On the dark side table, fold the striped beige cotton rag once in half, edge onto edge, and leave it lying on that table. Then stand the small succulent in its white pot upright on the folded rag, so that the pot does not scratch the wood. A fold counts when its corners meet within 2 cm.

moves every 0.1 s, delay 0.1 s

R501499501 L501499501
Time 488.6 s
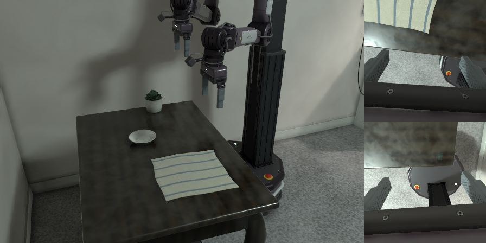C528 R495609608500600500466500594110e532583685 L521627517500600500466500594110e574585590

L500499501
L496498498498500500500
L491496494496501501500
L485493490493502501500
L478491486491502501500
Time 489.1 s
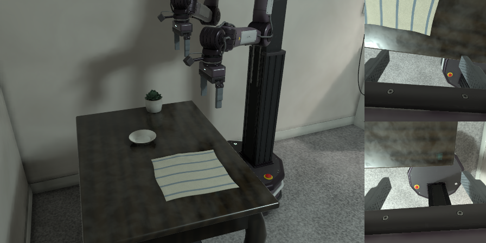C528 R495609608500600500466500594110e532583685 L519627515500600497467502594110e574585588

L472489482489503502500
L467487480487504503500
L463486479485505504500
L460485480484505505500
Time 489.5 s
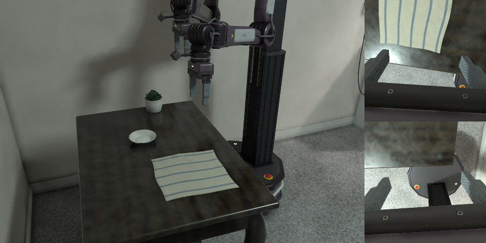C528 R495609608500600500466500594110e532583685 L507622507497598481471517594110e574583579

L458485481483506506500e499489468
L458487483484507506500e501486464
L460490485485508507500e501483463
L465495486486509507500e502481463
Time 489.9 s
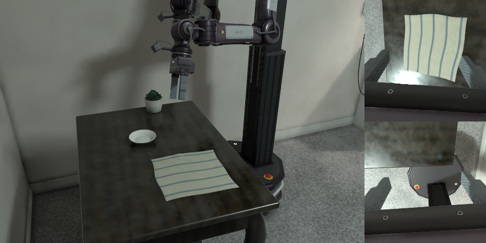C528 R495609608500600500466500594110e532583685 L488617498487590458477538590110e574579565

L472501487488509506500e503477463
L482507486491509505500e504474464
L493512484493508504500e505471465
L501515483497506504500e505469466
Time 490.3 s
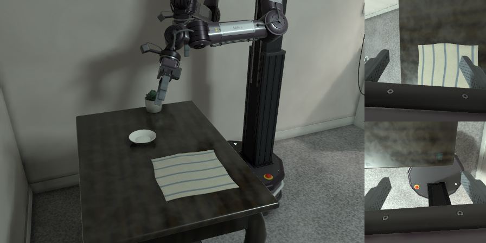C528 R495609608500600500466500594110e532583685 L475618492474580445485553584110e576569549

L504513486501503506500e503467469
L505511491506500508500e501468474
L507510495510497509500e501469478
R500500502 L514509495513494508500e501470481
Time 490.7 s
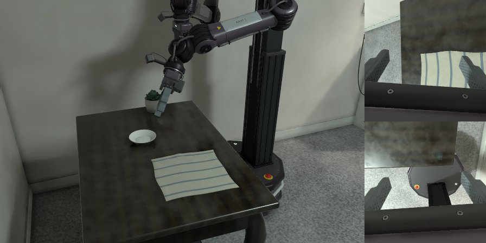C528 R495609607500600500466500594110e532583685 L476624485465577447484551585110e578554535

L524510493515491506500e503471484
L534511490516488504500e505472486
L543510488517486502500e507474488
L549508487516483500500e507475490
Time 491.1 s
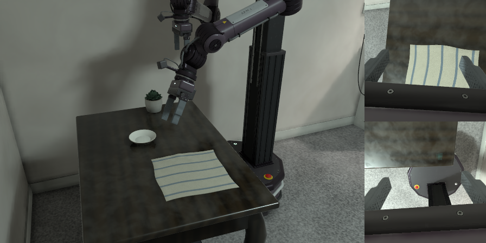C528 R495609608500600500466500594110e532583685 L486629481463584459468530590110e580541528

L553506487515481499500e508477492
L554504488515480498500e509482495
L554503489514480497500e507484496
L552501491512480497500e507485497
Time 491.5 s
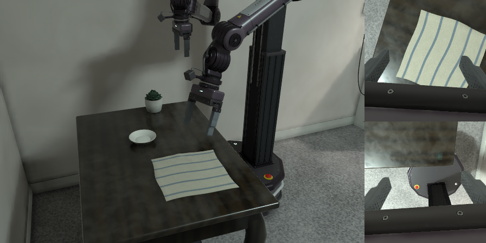C528 R495609608500600500466500594110e532583685 L509633475474592472443509582110e585530524

L549498493510481497500e508487498
L544498495508482497500e507489499
L537498497507485498500e505492499
L530497498506488498500e505495501
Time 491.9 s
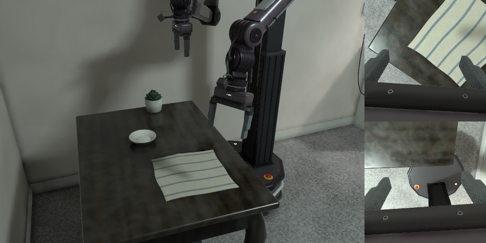C528 R495609608500600500466500594110e532583685 L530633471485597481422500562110e590523523

L522497500504491498500e502497500
L514498501502494499500
L506498501501497500500
hold
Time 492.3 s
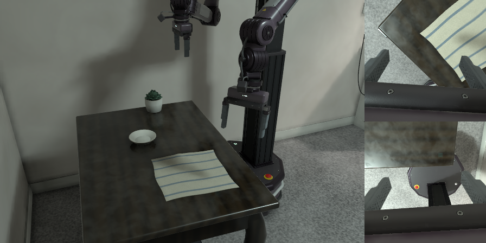C528 R495609608500600500466500594110e532583685 L540633470490598485414498550110e592521523

hold
hold
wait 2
L501498503
hold
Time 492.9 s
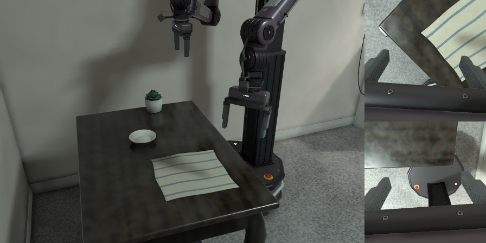C528 R495609608500600500466500594110e532583685 L540633470490598486413498550110e592521523

hold
hold
R501502502 L501500501
R501507501e499506498 L500506501e497509500
R501514501e499515498 L500514502e497518500
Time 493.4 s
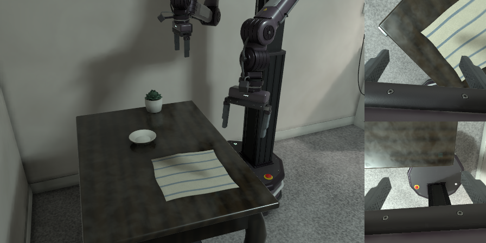C528 R495610608500600500466500594110e532583686 L540633470490598486413498550110e593521523

R500520501e499520498 L500520502e497523500
R500524501e500521499 L501524501e496525500
R500524501e500520499 L500523501e496525500
R501521502e499520499 L501520502e497523500
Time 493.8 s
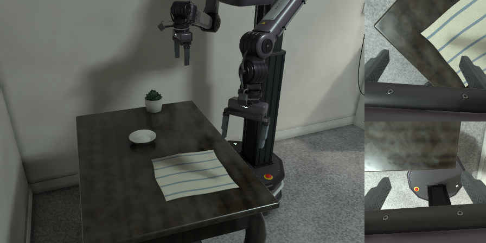C528 R495620607500600500466500594110e532591686 L540643470490598486413498550110e592529523

R501520502e499520499 L501519501e497522500
R501519502e499520498 L501518501e497522500
R501519501e499520498 L501518502e498522500
R500519501e499520498 L501518501e498522500
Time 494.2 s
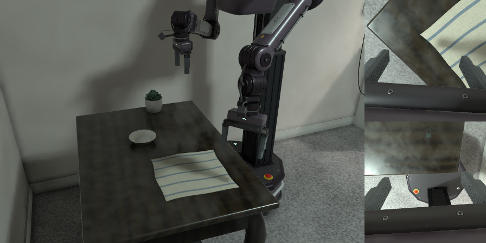C528 R495629608500600500466500594110e532600686 L540652471490598486413498550110e592538523

R500519501e499520498 L501519501e497523500
R501519501e499520498 L500518501e498522500
R501515501e499520497 L500515502e499520500
R500509501e498515496 L501508501e500515500
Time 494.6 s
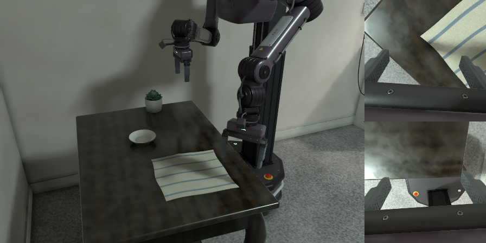C528 R495638608500600500466500594110e532609686 L540661471490598486413498550110e592548523

L501502501
hold
hold
hold
